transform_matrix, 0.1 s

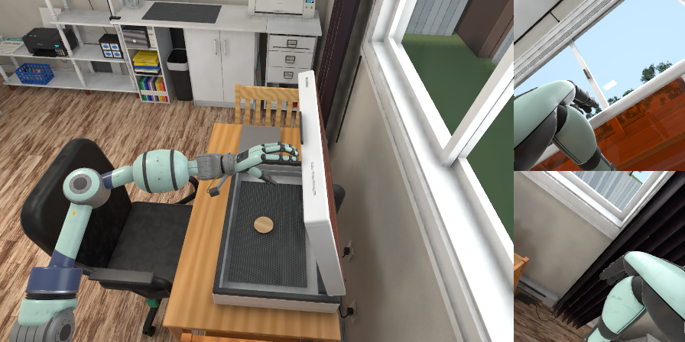R 454 10 625, 0 0 -100, 100 0 0, 96, tips 15 -12 123, 21 106 124, 4 106 125, -13 107 122. L 589 641 540, 91 2 -42, -42 -4 -91, 96, tips 15 12 123, 21 -106 124, 4 -107 125, -12 -107 122. Camera 540 50 1173, -3 68 -74, 100 7 3
right matrix: 0.003 1.000 0.001 0.454 1.000 -0.003 -0.001 0.010 -0.001 0.001 -1.000 0.625; gripper: 0.096; thumb: 0.015 -0.012 0.123; index: 0.021 0.106 0.124; middle: 0.004 0.106 0.125; ring: -0.013 0.107 0.122
left matrix: 0.039 -0.418 0.908 0.589 -0.999 -0.042 0.024 0.641 0.028 -0.908 -0.419 0.540; gripper: 0.096; thumb: 0.015 0.012 0.123; index: 0.021 -0.106 0.124; middle: 0.004 -0.107 0.125; ring: -0.012 -0.107 0.122

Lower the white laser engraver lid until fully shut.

right matrix: 0.003 1.000 0.000 0.454 1.000 -0.003 -0.001 0.010 -0.001 0.000 -1.000 0.625
left matrix: 0.002 -0.378 0.926 0.624 -1.000 -0.009 -0.001 0.640 0.008 -0.926 -0.378 0.566; ring: -0.012 -0.106 0.122
